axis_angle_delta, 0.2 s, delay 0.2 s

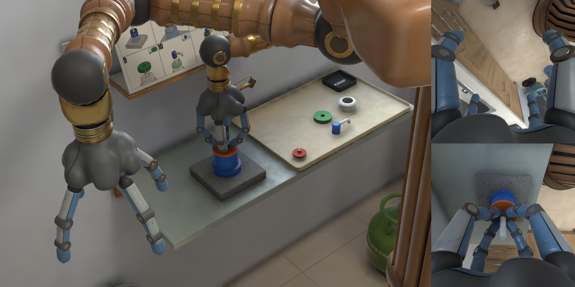R 446 434 127, 0 0 -100, -94 34 0, 24, tips 0 -22 177, 22 0 177, 0 22 177, -22 0 177. L -64 729 400, 0 0 -100, 57 -82 0, 195, tips 0 110 179, 110 0 179, 0 -110 179, -110 0 179. Camera -844 660 1107, 79 -12 -60, -21 -97 -8

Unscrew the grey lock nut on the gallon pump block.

right position: 0.0 0.0 0.1; rotation: 0.01 0.02 1.00 27.8; gripper: 1.2; thumb: 0.0 -0.1 0.0; index: 0.1 0.0 0.0; middle: -0.1 0.0 0.0; ring: -0.1 0.0 0.0
left position: 0.0 0.0 0.0
